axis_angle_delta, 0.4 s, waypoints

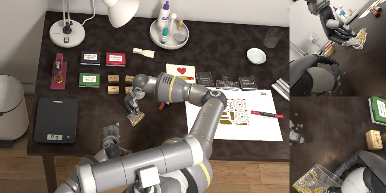R 549 -401 783, -49 -4 -87, 87 6 -49, 11, tips 13 27 104, 18 51 105, 3 51 105, -11 52 102, -23 53 92. L 535 -260 764, 24 -25 -94, -63 70 -34, 0, tips 27 -65 80, 24 -92 102, 5 -33 54, -8 -32 50, -18 -32 46. Camera -20 426 2360, 31 -48 -82, -72 -68 12

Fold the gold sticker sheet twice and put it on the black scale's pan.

right position: 1.3 0.2 0.3; rotation: 0.41 -0.91 0.00 0.5; gripper: 2.2; thumb: 0.0 -0.6 0.0; index: 0.0 0.7 0.0; middle: 0.0 0.7 0.0; ring: 0.0 0.7 0.0; little: 0.0 0.7 0.0
left position: 0.0 0.0 0.0; thumb: 0.0 0.0 0.0; index: 0.0 0.0 0.0; middle: -0.1 0.0 0.0; ring: 0.0 0.0 0.0; little: 0.0 0.1 0.1
